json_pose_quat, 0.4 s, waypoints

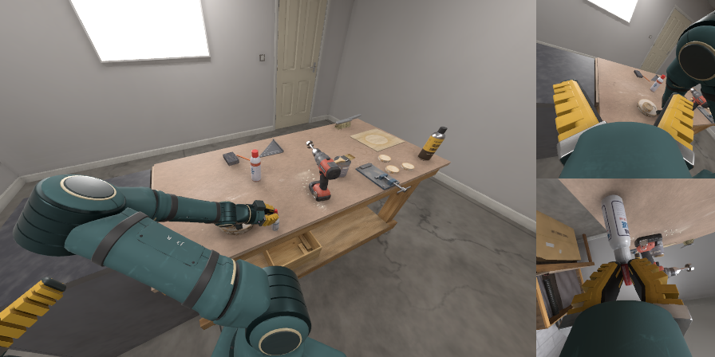R 170 -491 1004, -60 -63 -50, 69 -72 8, 8. L 436 -39 1240, 47 -88 -7, -85 -47 25, 87. Camera 39 -79 1554, 26 -71 -65, -94 -34 0
{"right": {"position": [0.170, -0.491, 1.004], "rotation": [0.217, 0.810, 0.306, -0.452], "gripper": 0.008}, "left": {"position": [0.436, -0.039, 1.240], "rotation": [0.421, 0.669, -0.295, 0.536], "gripper": 0.087}}

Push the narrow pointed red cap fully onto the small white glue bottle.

{"right": {"position": [0.170, -0.491, 1.000], "rotation": [0.217, 0.810, 0.306, -0.451], "gripper": 0.007}}
